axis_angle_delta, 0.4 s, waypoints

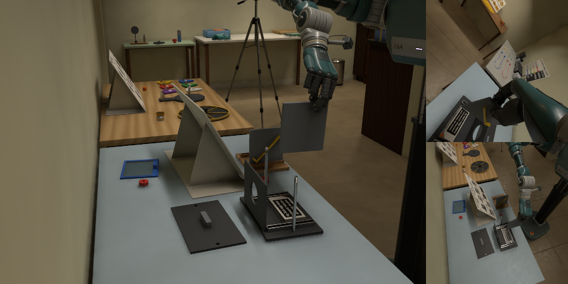R 541 131 305, 28 -3 -96, 19 98 2, 3, tips 15 37 124, 23 55 125, 6 55 125, -10 43 56, -22 42 51. Base. Camera 1197 948 575, -39 -86 -33, -91 42 -2

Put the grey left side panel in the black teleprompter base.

position: 1.8 6.4 -6.2; rotation: 0.09 -0.98 -0.15 2.0; gripper: 0.0; thumb: 0.2 1.6 -0.6; index: -0.1 -0.9 -0.3; middle: -0.1 -0.7 -0.3; ring: 0.0 0.0 0.0; little: 0.0 0.0 0.0
base: 0.0 0.0 0.0
